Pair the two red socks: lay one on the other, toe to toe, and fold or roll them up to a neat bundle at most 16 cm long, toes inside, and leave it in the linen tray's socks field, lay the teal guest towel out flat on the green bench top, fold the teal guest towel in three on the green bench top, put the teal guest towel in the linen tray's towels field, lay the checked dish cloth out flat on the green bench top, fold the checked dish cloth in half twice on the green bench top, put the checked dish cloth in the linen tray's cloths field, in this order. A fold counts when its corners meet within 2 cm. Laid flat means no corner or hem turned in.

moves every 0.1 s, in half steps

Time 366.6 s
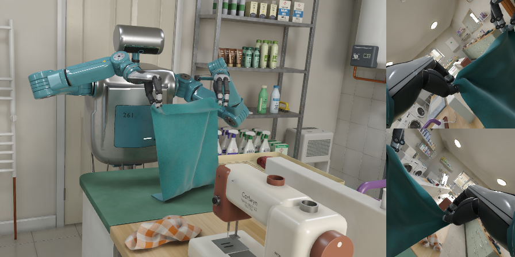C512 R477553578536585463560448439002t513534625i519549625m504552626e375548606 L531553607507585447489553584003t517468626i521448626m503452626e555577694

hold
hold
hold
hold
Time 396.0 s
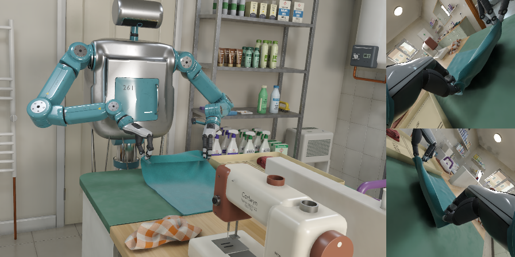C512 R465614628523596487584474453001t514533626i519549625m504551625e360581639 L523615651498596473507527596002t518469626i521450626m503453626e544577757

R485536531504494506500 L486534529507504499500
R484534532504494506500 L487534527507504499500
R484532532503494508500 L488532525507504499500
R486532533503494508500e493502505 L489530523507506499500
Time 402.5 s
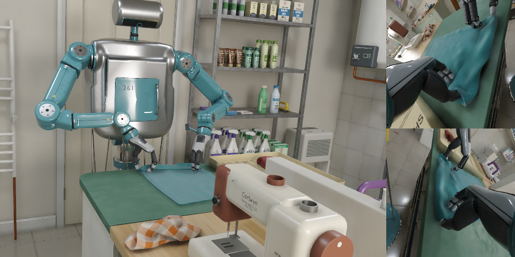C512 R460634655496600500599504490036t515521625i521572625m504572625e367582638 L515634674500600503516497599037t515479624i521428625m504428625e545574763

R491500518 L478500536
R492502521 L480500537
R491502518 L479500539
R490502515 L479500539
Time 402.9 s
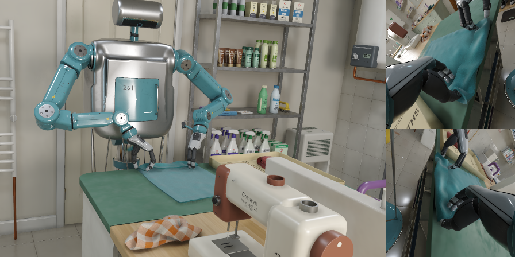C512 R458634659496600500599504490036t515521625i521572625m504572625e366583640 L510634682500600503516497599036t515479624i521428625m504428625e544571769

R490502515i501499500 L481500535
R493502514 L482502533
R495500515 L481504535
R495500515 L481502535
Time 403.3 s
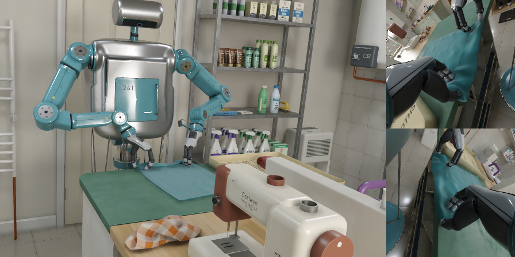C512 R456634662496600500599504490036t515521625i522572625m504572625e364584641 L506634690500600503516497599036t515479624i521428625m504428625e542568775

R492500516 L482502536
R492502516 L482502536
R493502514i499501500 L480502537m500499500
R494502513 L479502534
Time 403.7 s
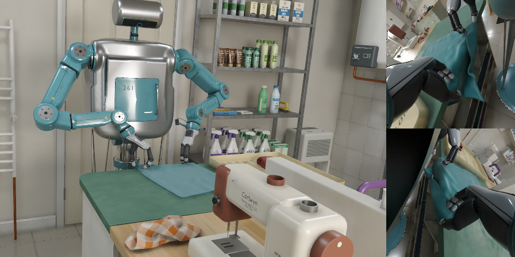C512 R455634665496600500599504490036t515521625i522572625m504572625e363585643 L502634698500600503516497599036t515479624i521428625m504428625e540565781

L487502522
hold
hold
Lm500501500
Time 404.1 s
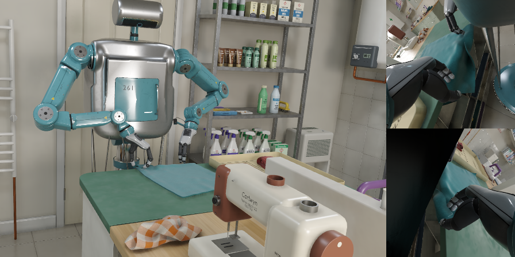C512 R454634666496600500599504490036t515521625i521572625m504572625e363585643 L500635700500600503516497599037t515479624i521428625m504427625e539564783

hold
hold
hold
Ri501500500
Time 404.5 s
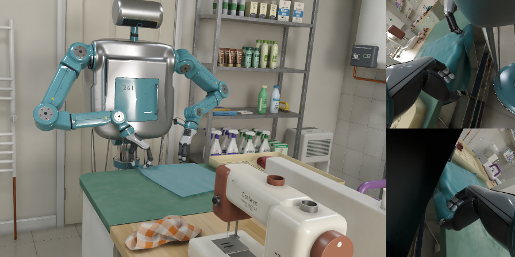C512 R454634666496600500599504490036t515521625i521572625m504572625e363585643 L500635700500600503516497599036t515479624i521428625m504428625e539564783

hold
hold
hold
hold
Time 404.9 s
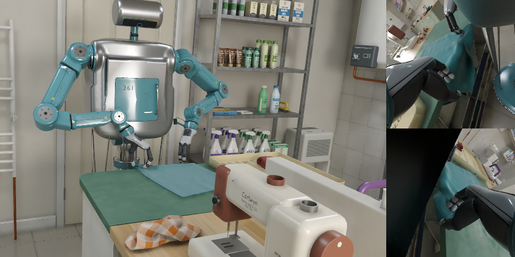C512 R454634666496600500599504490036t515521625i522572625m504572625e363585643 L500635700500600503516497599036t515479624i521428625m504428625e539564783

hold
hold
hold
hold
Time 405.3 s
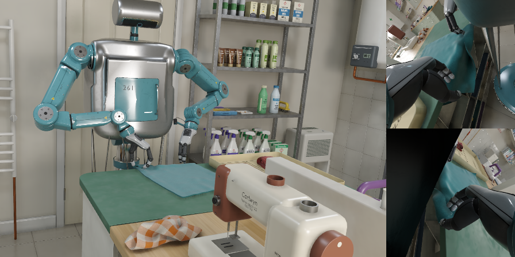C512 R454634666496600500599504490036t515521625i522572625m504572625e363585643 L500635700500600503516497599036t515479624i521428625m504428625e539564783

Ri499500500
hold
hold
hold
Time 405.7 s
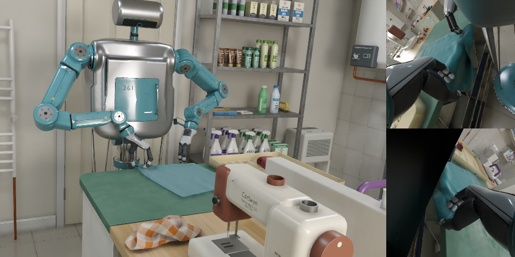C512 R454634666496600500599504490036t515521625i521572625m504572625e363585643 L500635700500600503516497599036t515479624i521428625m504428625e539564783

hold
hold
hold
hold
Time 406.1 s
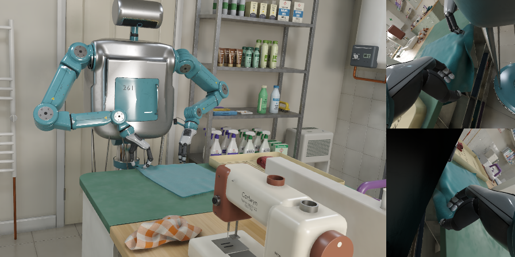C512 R454634666496600500599504490036t515521625i521572625m504572625e363585643 L500635700500600503516497599036t515479624i521428625m504428625e539564783

Ri501500501
hold
L504492493
R500502500 L507482481
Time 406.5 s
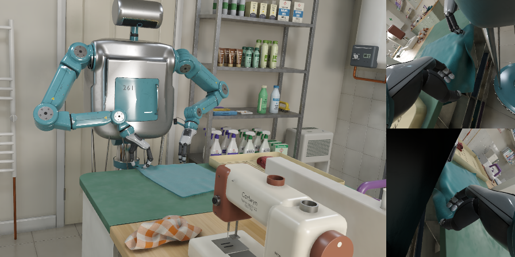C512 R454634666496600500599504490036t515521625i521572626m504572625e363585643 L501634700500600503516497599036t515479624i521428625m504428625e540564783

R500504500i500501500 L513478473500502500500
L518478471
L524480465499496497500
Ri500501500 L525480459497488496500
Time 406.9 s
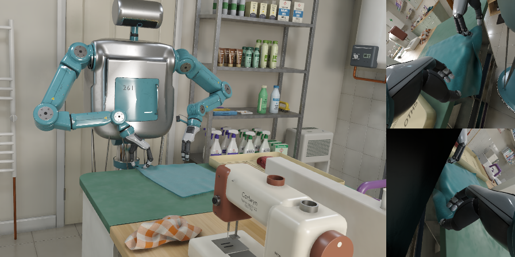C512 R455634666497600500599503490036t515521625i521572626m504572625e363585644 L504629693501600503515497599036t515479624i521428625m504428625e543565778

L528482456497482496500
L535482455496480498500
L541486453496480498500
Ri500501500 L544488450497482496500
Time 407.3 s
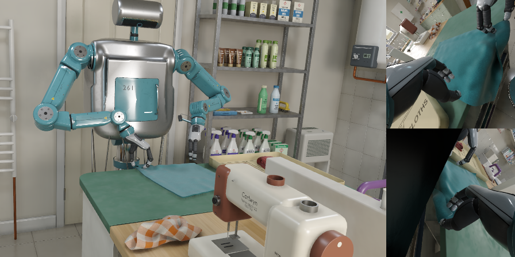C512 R455634666497600500599503490036t515521625i521572626m504572625e363585644 L512626684502600501502499600036t515479624i521428625m504428625e542571773

Ri500502499 L541490447497480496500
L542492447497476496500
L541492447497474496500
L542490445497474496500
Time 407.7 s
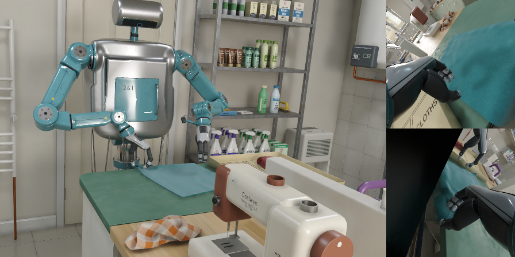C512 R454634666496600500599504490036t515521625i521573624m504572625e363585644 L521624672504600500485500599036t515479624i521428625m504428625e539579765

L542492445497474496500
Ri499501501 L541494444497476496500
L539494448498476495500
L538496454498474495500
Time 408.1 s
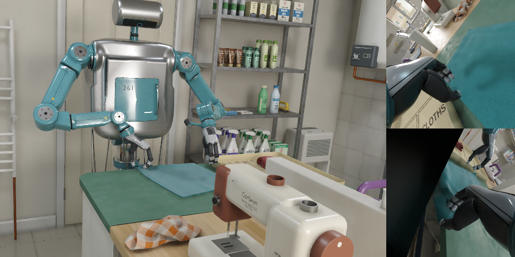C512 R454634666496600500599504490037t515521625i521573625m504572625e363585644 L529622660507600500466502594036t515479624i521428625m504428625e536586753

Ri500500501 L538500454499478497500
L538504450501482498500
L538506450503484499500e499506442
L539508452503484499500
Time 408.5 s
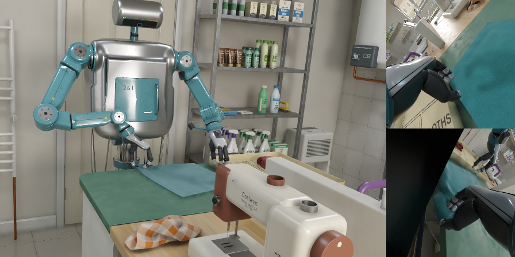C512 R454634666496600500599504490036t515521625i521572626m504572625e363585644 L538623650508600502453502588036t515479624i521428625m504428625e534589741

L540512455503486499500
L537516456503486499500
Ri501501500 L535516455503484499500
L534516457502484496500
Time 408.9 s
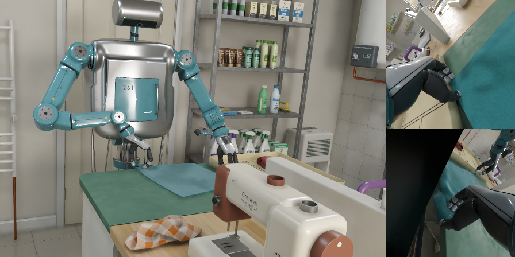C512 R455634666497600500599504490036t515521625i521572626m504572625e363585644 L546626640508600506443500582036t515479624i521428625m504428625e533589730

L524512469501490498500
L511506487
hold
Ri500500499
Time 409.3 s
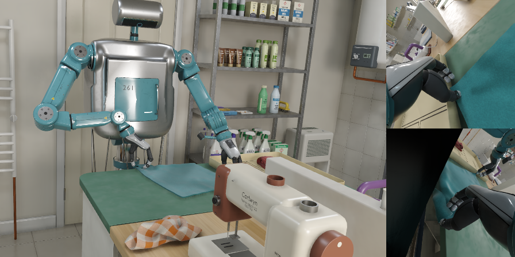C512 R455634666497600500599503490036t515521625i521572626m504572625e363585644 L549628636508599507439500580036t515479624i521428625m504428625e532589725

hold
L496508500
L491520500497500501500
L488526501496498503500
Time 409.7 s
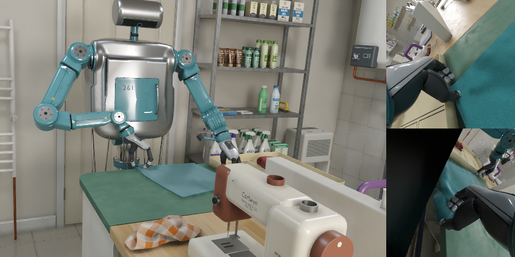C512 R455634666496600500599504490036t515521625i521573625m504572625e363585644 L548630636508600506439500580036t515479624i521428625m504428625e531590726

Ri500500501 L489528504496498503500
L494520504
L497508501499500502500
hold
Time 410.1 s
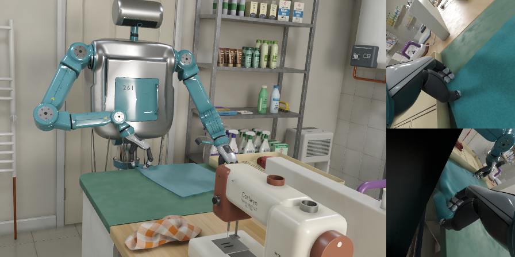C512 R454634666496600500599504490036t515521625i521572625m504572625e363585644 L546634636506600504439500579036t515479624i521428625m504428625e529591727

L500500500
hold
Rm500500499 L500502500
L500504500
L500506500
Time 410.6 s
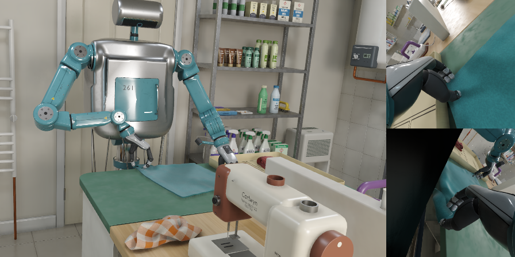C512 R455634666496600500599504490036t515521625i521572625m504572625e363585644 L546634636506600504439500579036t515479624i521428625m504428625e529591727

Rm500500501 L499506502
Rm500500501 L499506502
L500508500
Ri499500500
Lm500499500
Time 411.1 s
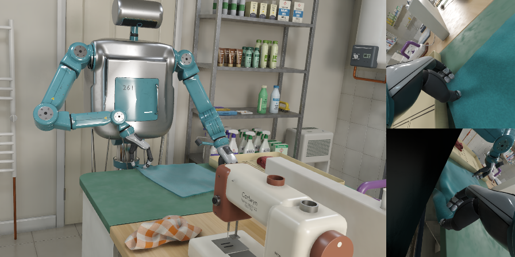C512 R454634666497600500599503490036t515521625i520572625m504572625e363585644 L546635636506600504439501579036t515479624i521428625m504428625e529591727

Lt500499500
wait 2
Ri501500500 Lt500496500i500503500m500503500
Lt500495500i500504500m500505500
hold
L499506502t501495500i500504500m500505500
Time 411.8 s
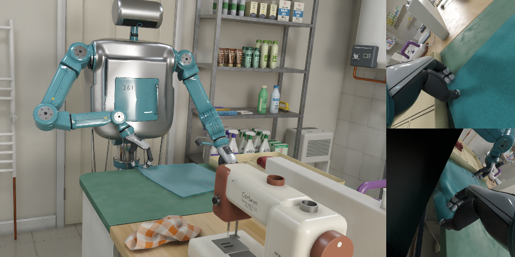C512 R454634666497600500599503490036t515521625i521572625m504572625e363585644 L546635636506600504439501579029t514476624i521431625m504432625e529591727

Li500504500m500505500
Lt501496500i500504500m500505500
Lt501495500i500504500m500505500
Li500504500m500505500
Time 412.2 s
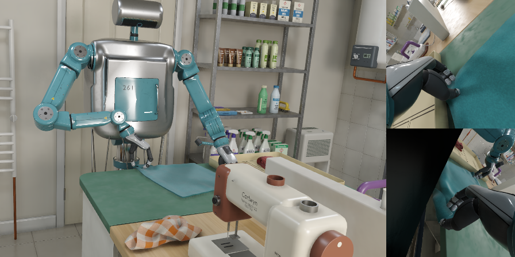C512 R454634666497600500599503490036t515521625i521572625m504572625e363585644 L546635636506600504439501579022t515473625i521435625m504438625e529591727

Lt500495500i500504500m500505500
Lt500494500i500505500m500505500
Lt500494500i500505500m500505500
Rm500501499 Lt501493500i500505500m500505500
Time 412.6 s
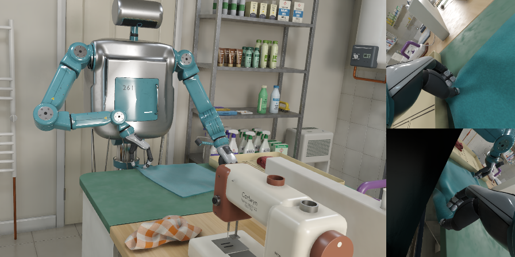C512 R454634666497600500599503490036t515521625i521572625m504572625e363585644 L546634636506600504439501579015t514471625i521439626m504443626e529591727

L502506501t501498499i500506500m500505500
Li500507500m500506500
Ri500499500m500500501 Li500507500m500506500
Li500508499m500506499
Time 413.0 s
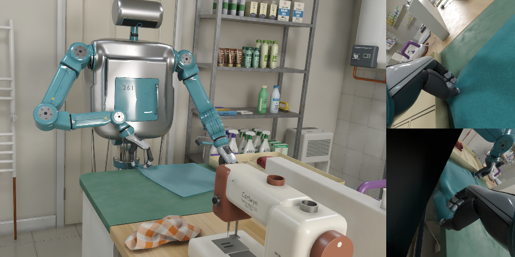C512 R454634666496600500599504490036t515521625i521572625m504573625e363585644 L546634636506600504439501579010t515472625i521444627m504449626e529591727

Li500509498m500506499
L498506504m500502499
Lt500490498i500506498m500503498
Lt500484496i499508496m500505497
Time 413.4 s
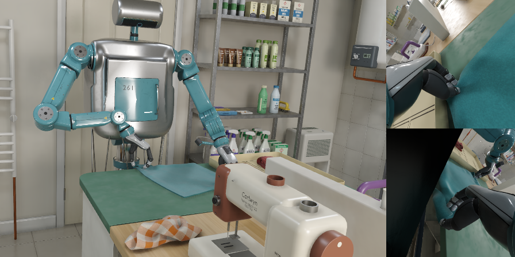C512 R454634666497600500599504490036t515521625i521572625m504572625e363585644 L546634636506600504439501579004t516470624i521450625m504451625e529591727

Lt500481495i499510496m501506497
L502506501i499510496
Li499511496m501505498
Lt500484495
Lm500505498
Lt500483495i498511496
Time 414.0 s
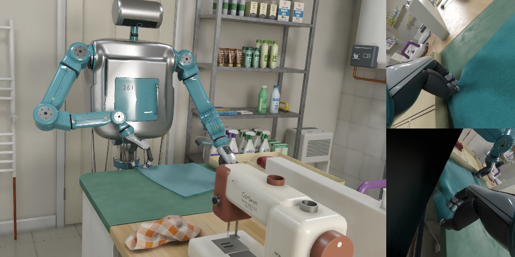C512 R454634666497600500599503490036t515521625i521572625m504573626e363585644 L546634636506600504439501579000t517468624i522451625m505454625e529591727

Rm500499500
R497498501506500505500m500499499 Lt500482494i498511495
R495494502512500508500i499500500
R494492504514500507500
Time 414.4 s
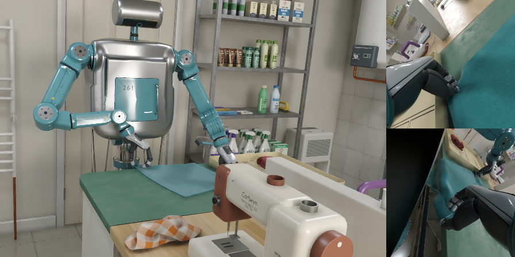C512 R454634666494600505599507490036t515521625i521572625m504572625e364585642 L546634636506600504439501579000t516468625i520452625m505454625e529591727

R496494505514500507500 Li500511496m500504498
R496494507514500507500m500501501
R496496509513500506500i501500500
R494498508511500505500
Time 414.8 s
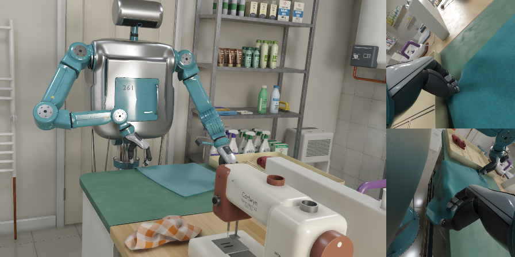C512 R452632668489598515599512491036t515521625i520572625m504572625e364583641 L546635636506600504439501579000t516468625i520452625m504455625e529591727

R494500508511500505500
R495502511511500505500
R494502513511500505500
R493502514509500504500
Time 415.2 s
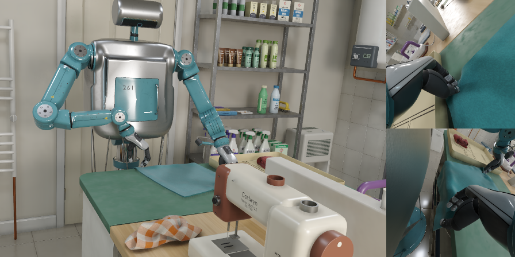C512 R451632671486596523598517493036t515521625i521572625m504573626e364583640 L546635636506600504439501579000t516468625i520452625m504455625e529591727

R492502512507500504500
hold
R499500502
hold
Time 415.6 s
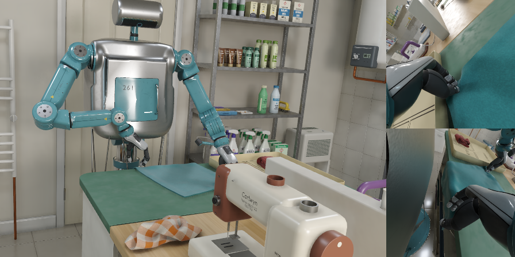C512 R450633673484595526598518493036t515521625i521572625m504573626e364583641 L546635636506600504439501579000t516468625i520452625m504455625e529591727

hold
hold
hold
hold
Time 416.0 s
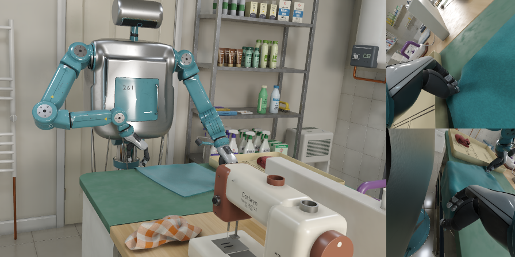C512 R450632673484595526598518493036t515521625i521572625m504573626e364583641 L546635636506600504439501579000t516468625i520452625m504455625e529591727

hold
hold
hold
hold
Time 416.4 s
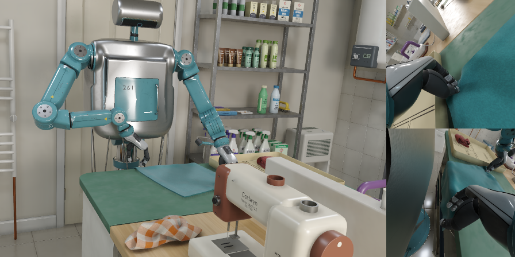C512 R450632673484595526598518493036t515521625i521572625m504573626e364583641 L546635636506600504439501579000t516468625i520452625m504455625e529591727

hold
hold
hold
hold
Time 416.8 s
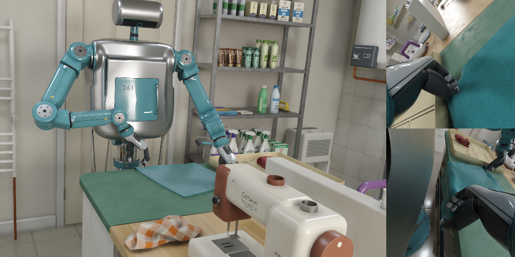C512 R450632673484595526598518493036t515521625i521572625m504573626e364583641 L546635636506600504439501579000t516468625i520452625m504455625e529591727

hold
hold
hold
hold
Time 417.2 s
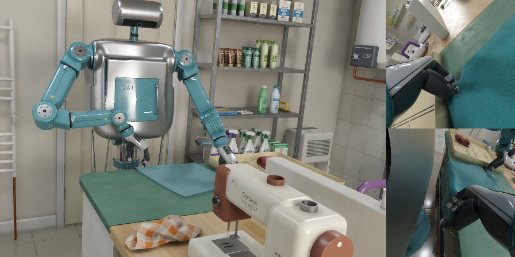C512 R450632673484595526598518493036t515521625i521572625m504573626e364583641 L546635636506600504439501579000t516468625i520452625m504455625e529591727

hold
hold
hold
hold
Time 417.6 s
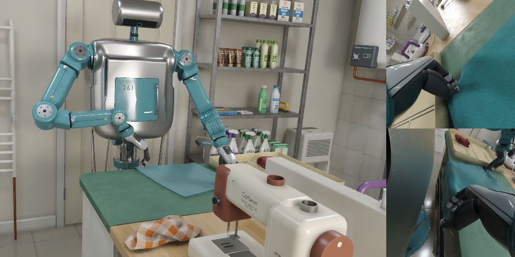C512 R450632673484595526598518493036t515521625i521572625m504573626e364583641 L546635636506600504439501579000t516468625i520452625m504455625e529591727

hold
hold
hold
hold
